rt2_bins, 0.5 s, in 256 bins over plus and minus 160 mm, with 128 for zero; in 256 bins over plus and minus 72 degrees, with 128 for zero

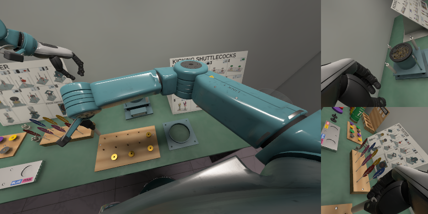R 431 175 150, 0 0 -100, 73 68 0, 7, tips 16 35 124, 21 56 125, 4 58 126. L 634 189 253, 0 0 -100, -59 80 0, 19, tips 15 -30 125, 21 -64 126, 4 -64 125. Base. Head -19 53. Camera 155 -24 532, 57 -20 -80, -33 -95 0

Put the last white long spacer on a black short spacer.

0 146 105 178 128 128 128 255 128 128 128 128 128 128 128 128 128 128 128 128 128 128 128 203 128 128 128 128 128 128 128 128 128 128 128 128 128 128
